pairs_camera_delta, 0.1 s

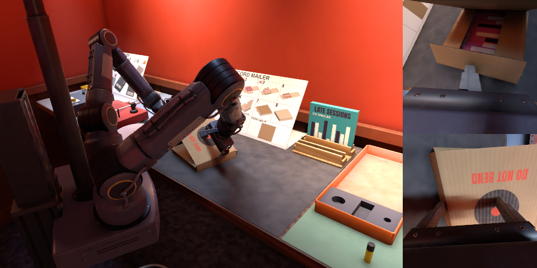R 40 54 1168, -29 51 81, -48 -81 33, 104. L -68 0 1319, 71 70 -9, -63 56 -54, 0. Base. Camera 623, -6 -90 -43

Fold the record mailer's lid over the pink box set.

R: position x=-3 y=+3 z=+5 rotation rx=-4.1 ry=+1.4 rz=-2.2 grip=+1 | L: position x=-10 y=+13 z=+26 rotation rx=+2.1 ry=-0.7 rz=+1.1 | base forward=+0 left=+0 turn_left=+0.0
